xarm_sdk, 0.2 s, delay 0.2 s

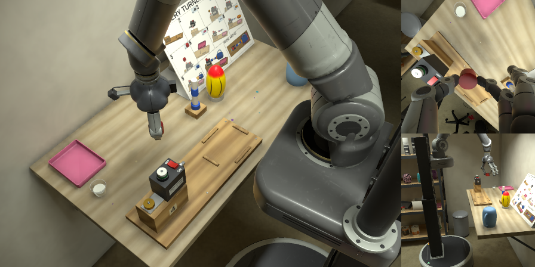R 505 29 233, 1 0 -100, 64 -77 1, 34, tips 0 -30 176, 30 94 176, 0 28 178, -30 94 176. Base. Camera 2 567 1056, 36 -53 -77, -85 -52 -3
arm.set_servo_cartesian([505.0, 28.6, 232.6, 179.5, -0.2, 39.7])
arm.set_gripper_position(191)
arm.move_thumb(0.0, -29.9, 175.7)
arm.move_index(30.3, 94.2, 176.3)
arm.move_middle(0.0, 27.6, 177.9)
arm.move_ring(-30.3, 94.3, 176.3)
base.move(0.0, 0.0, 0.0)

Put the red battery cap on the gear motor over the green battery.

arm.set_servo_cartesian([462.3, 78.5, 272.6, 179.9, 0.0, 56.7])
arm.set_gripper_position(109)
arm.move_thumb(0.0, -19.1, 172.9)
arm.move_index(30.3, 94.1, 176.3)
arm.move_middle(0.0, 9.7, 172.3)
arm.move_ring(-30.3, 94.2, 176.3)
base.move(-0.1, 0.0, 0.0)
